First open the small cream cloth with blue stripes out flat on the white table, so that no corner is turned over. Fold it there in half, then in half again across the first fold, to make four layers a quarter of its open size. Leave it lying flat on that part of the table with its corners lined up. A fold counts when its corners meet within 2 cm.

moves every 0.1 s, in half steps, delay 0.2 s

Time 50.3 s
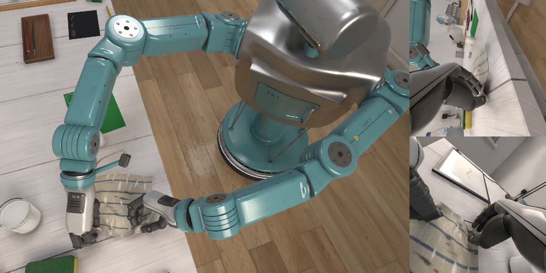C559 R449665287499600492491492401015t515532624i521562625m504562625e461616385 L476666289450580466571515431010t514463623i521438624m504438624e579633318

L497506503502500501500
L495506502t501499500m500501500
L494504504
L494504504
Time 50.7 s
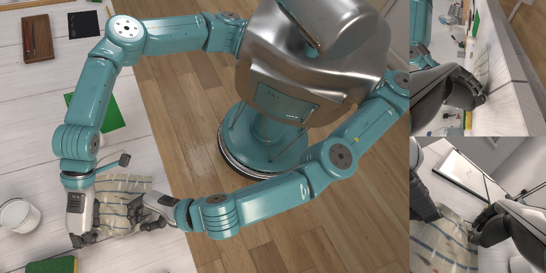C559 R449665287499600492491492401015t515532625i521562625m504562625e461616385 L476666290449579467571518432007t515461622i520441624m504438624e579634318

Lt501499500i501500500m500501500
Rt500498500
hold
L500504500
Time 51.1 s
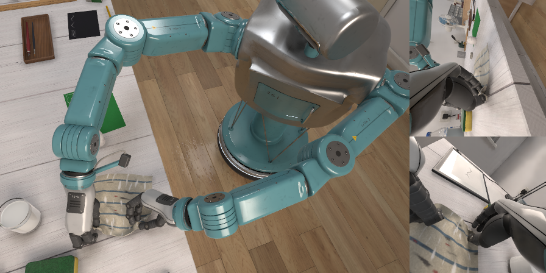C559 R449665287499600492491492401016t515531624i521562625m504562625e461616385 L475666291449579467571518432005t515460622i521441624m504440624e578633319

Rt500499500 Lt500499500
L500504500m500501500
Rt500497500i500502501m500502501
R500500500 Li500501500
R500494500t500494500i500503501m500503501
R500492500503504499500i500502500m500502500
R499496502507508498500t500498500i500502500m500502500
R499500504509514499500t500498500i500504499m500504499 Lt500499500
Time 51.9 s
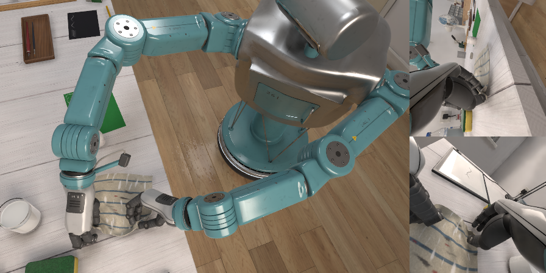C559 R449664287500600493490493401023t515527624i521565626m504565626e462615385 L475666291449580467571518432003t515459622i521442624m504441624e578633319

R499502504511516500500t500499500i500503500m500503500
R500502504511514500500t500497500i500504500m500504500
R501502503507512498500i500503500 Lm500501500
R499506502504506500500
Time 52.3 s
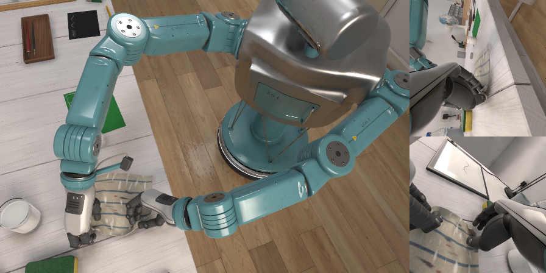C559 R449664288500600500480500402028t515525624i521568625m504569625e463613383 L475666291449580467571518432003t515459622i521442624m504441624e578633319

R499510502 Li500501500
R500512500
R500510500 Lt500499500
R500508500
